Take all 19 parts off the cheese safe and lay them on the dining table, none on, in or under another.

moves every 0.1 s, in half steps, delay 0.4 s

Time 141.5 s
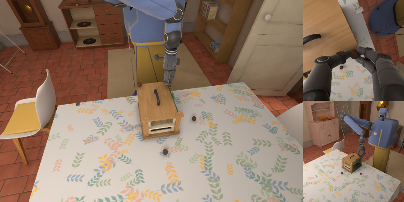C547 R523648424500600500517500599013t500482675i515518677m485517677e427508421

R504496505498402501500
R502498506500404500500t500525488m500480492e516496499
R502498506500402500500
R502496506499402498500e517494501
R502498506499404498500
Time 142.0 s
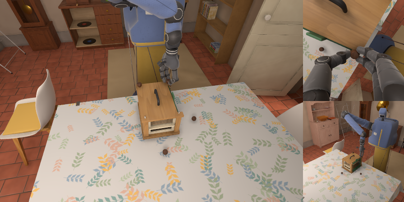C547 R524648424500600500433500574013t500482675i515518677m485517677e431502423

R500498506500402500500e517496501
R499496504500402500500
R499498504502402499500e515496501
R499498504502402499500
R499496504500402500500
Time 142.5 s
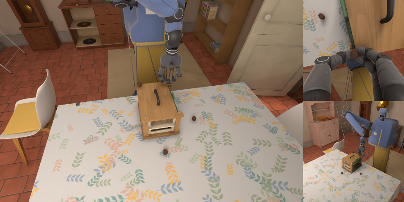C547 R524648425500600500400500494013t500482675i515518677m485517677e434496426

R499496503499402498500e515498501
R499498503502402499500
R499498503502406499500t500519492i500486495m500485494
R499496503500428500500t500507497i500495498m500495498e514502497
R499498503500450500500t500499500i500501500m500501500
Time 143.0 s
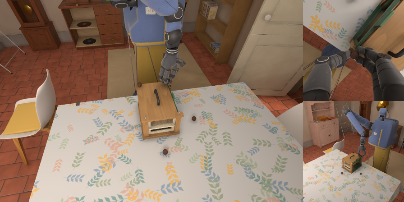C547 R523648426500600500450499413013t500481676i515517677m485517677e438490429

R499498503500474500500t500499500i500502500m500502500
Rt500498500i500503500m500503500
Rt500497500i500504500m500504500
R501500504t500494499i500506500m500507500
Rt500494500i500506501
